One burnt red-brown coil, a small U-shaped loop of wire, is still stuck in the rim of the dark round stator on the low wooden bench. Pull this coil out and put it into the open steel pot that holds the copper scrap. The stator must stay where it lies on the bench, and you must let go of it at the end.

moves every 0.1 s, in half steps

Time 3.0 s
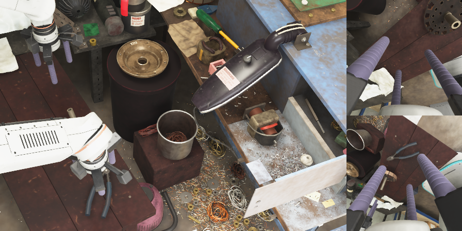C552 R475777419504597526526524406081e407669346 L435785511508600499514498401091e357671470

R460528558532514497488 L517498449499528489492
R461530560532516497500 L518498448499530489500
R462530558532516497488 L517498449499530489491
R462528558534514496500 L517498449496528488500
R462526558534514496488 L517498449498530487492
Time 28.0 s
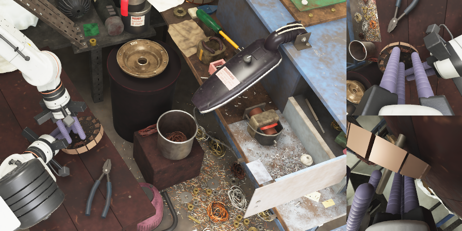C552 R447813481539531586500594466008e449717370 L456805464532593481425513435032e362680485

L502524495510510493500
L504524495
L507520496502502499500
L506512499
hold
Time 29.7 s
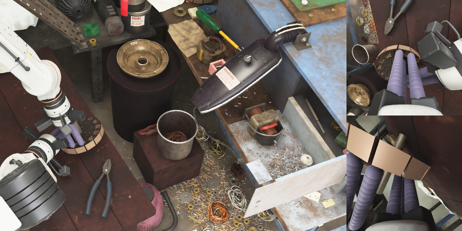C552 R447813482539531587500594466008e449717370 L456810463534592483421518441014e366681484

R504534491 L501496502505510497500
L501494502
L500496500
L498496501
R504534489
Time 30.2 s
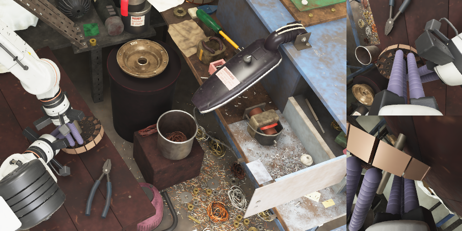C552 R447813482539531587500594466008e449717370 L456808463534592483419520445013e365681484

L500498500
L500496500
hold
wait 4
L500502500
hold
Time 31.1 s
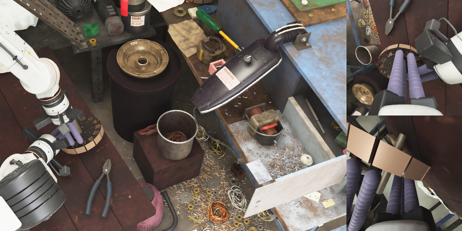C552 R447813482539531587500594466008e449717370 L456808463534592483419520445013e365681484

hold
L499500498
hold
L500500500
hold
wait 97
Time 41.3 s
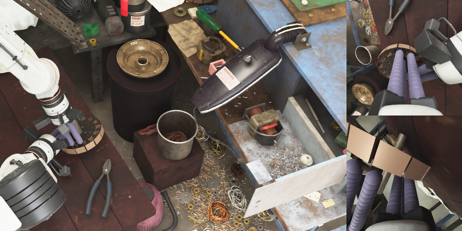C552 R448813482539531587500594466008e449717370 L456808463534592483419520445013e365681484

L500496500496494502500
L498492501493488504500
L496488502493486504500
L495486503493486504500
L493484504495492503500
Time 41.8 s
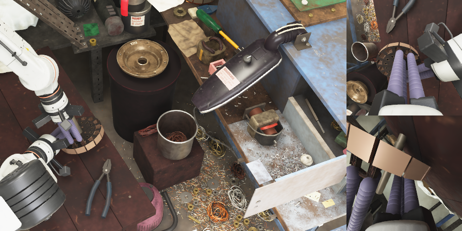C552 R448813482539531587500594466008e449717370 L455805464534592482425515436013e362680484

R502532490 L493480504
R500524491 L491474505
R498514492 L495470507498498501500
R495504496 L507460519496490500500
R495492498 L523454531490482498500
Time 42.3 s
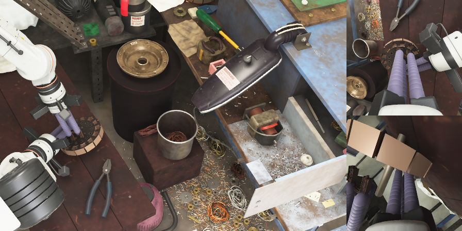C552 R447813481539534585498593464008e448715369 L454798466534592481428513432013e356678485

R493484499 L543466536487476497500
R492476497 L560488534485472497500
R486474482 L567498535484468495500
R476470465 L568498537486468494500
R466466446 L567498535486468494500
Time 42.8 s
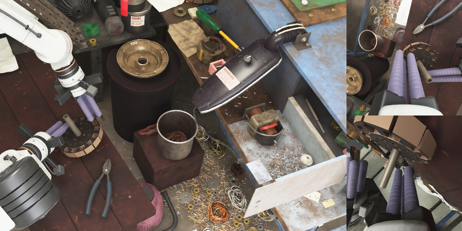C552 R444807477539535585497593463008e447709366 L470793477543588478449503414013e361683490

R466466432 L567502535484468495500
R483462428 L568510537484468495500
R503458431 L566518538484468495500
R522460446 L566526538486468494500
R533466463 L566532541486468494500
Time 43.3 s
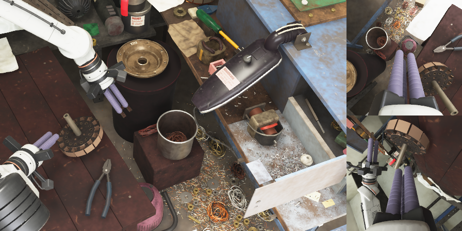C552 R442796459539535585497593463008e445698349 L489797488553583479477490403013e372692494

R528478477 L566540541484468495500
R516488487 L565546539484470495500
R508492494 L563554540486468494500
L563560540486468494500
R500500500 L563566540486468494500
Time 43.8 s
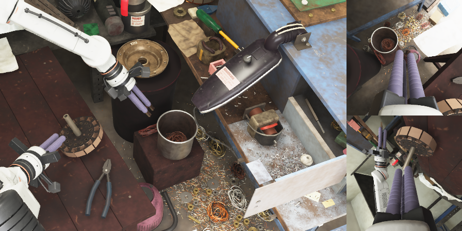C552 R446793456539535585497593463008e445697341 L507811500561578484506475403013e386708497

L559572542486470494500
L558574538486470494500
L555576537487470496500
R499498498 L551572535488474495500
L545564531488476495500
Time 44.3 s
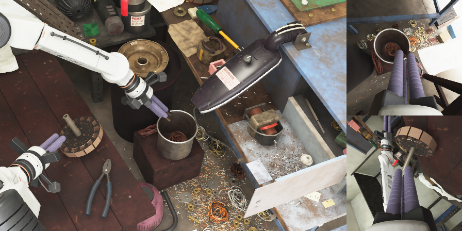C552 R446793456539535585497593463008e445697341 L523832511567574491531461413013e399732497

L533546521492482497500
L520526512496488497500
L509510504
hold
hold
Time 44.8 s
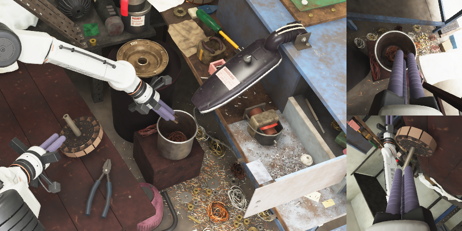C552 R446793456539535585497593463008e445697341 L529839515569572494538457418013e403743495

hold
hold
hold
L497496499
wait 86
L502506499
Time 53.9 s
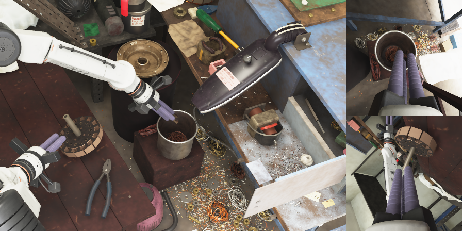C552 R446793456539535585497593463009e446697341 L528839515569572494538457418013e403742495

L507520501502498499500
L516542501502496499500
L522558500502496499500
L522564500503496496500
L518560500503496496500
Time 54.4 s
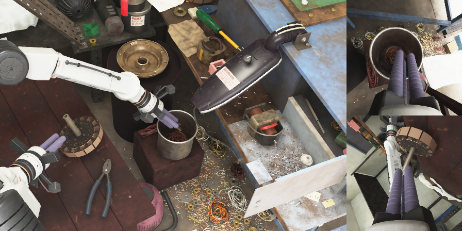C552 R446793456539535585497593463009e446697341 L533852515569572497540458419013e407758490

L511544499
L504526500502498499515
L500510500
hold
hold
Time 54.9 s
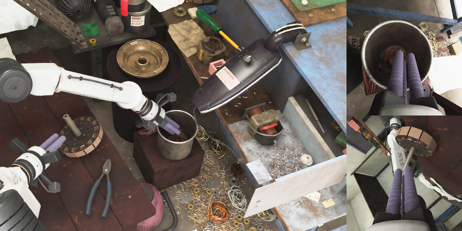C552 R446793456539535585497593463009e446697341 L535860516570572499541458419013e408768486

hold
hold
hold
hold
hold
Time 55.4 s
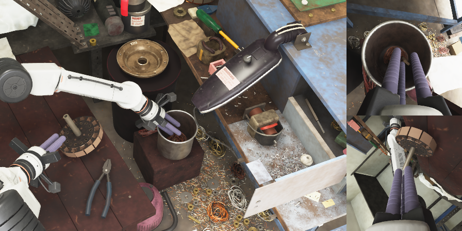C552 R446793456539535585497593463009e446697341 L535860516570571499541458419028e408768486

hold
hold
hold
L497496499
hold
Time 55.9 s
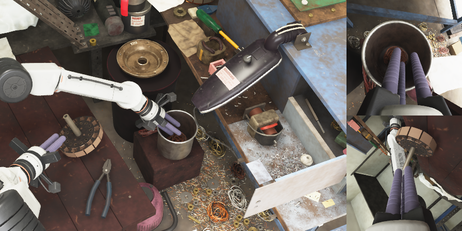C552 R446793456539535585497593463009e446697341 L535860516570571499541458419028e408768486

hold
L496496497
hold
L497496499
hold
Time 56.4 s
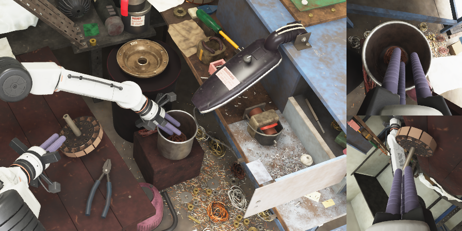C552 R446793456539535585497593463009e446697341 L535860516570571499541458419028e408768486

hold
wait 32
L493488499
L487474500
L480454501
L472440498498500501505
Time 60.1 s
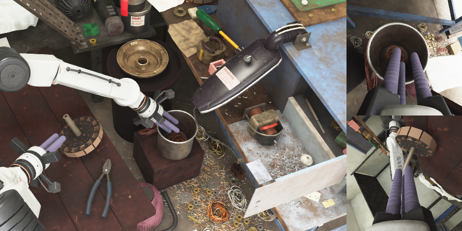C552 R446793456539535585497593463009e446697341 L532855516570571499541458419028e407758490

L465430502
L460428500500502500508
L453426499
L446426500500500500508
L445432503
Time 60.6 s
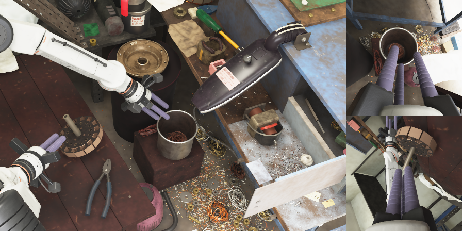C552 R446793456539535585497593463009e446697341 L521835515571571499541458419044e397732499

L449442501
L462458501499502503500
L476474501
L487488502
L496494500500500500505
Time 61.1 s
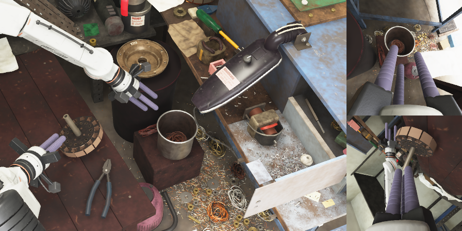C552 R446793456539535585497593463009e446697341 L512825516570571498540458419044e389720502

hold
hold
L501496497500500500497
hold
hold
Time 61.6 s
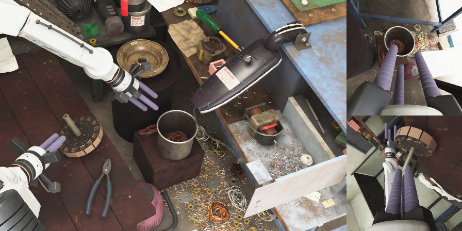C552 R446793456539535585497593463009e446697341 L512825516570571498541458419046e389720502

L498498501
hold
hold
hold
L501496497
hold
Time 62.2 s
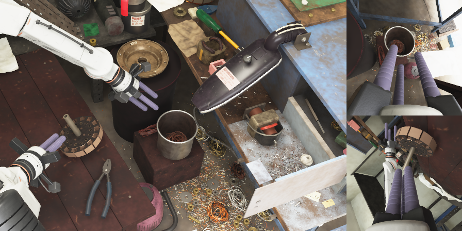C552 R446793456539535585497593463009e446697341 L512825516570571498541458419046e389720502

L502498499
L500498500
hold
hold
hold
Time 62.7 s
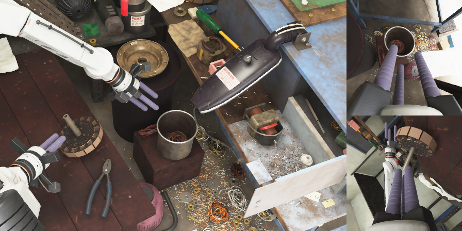C552 R446793456539535585497593463009e446697341 L512825516570571498541458419046e390721502

hold
hold
hold
hold
hold
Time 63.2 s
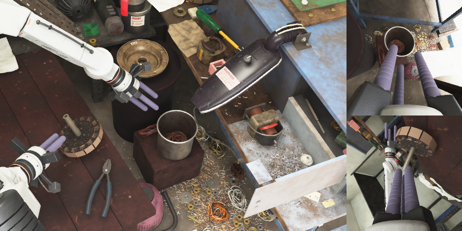C552 R446793456539535585497593463009e446697341 L512825516570571498541458419046e390721502

done
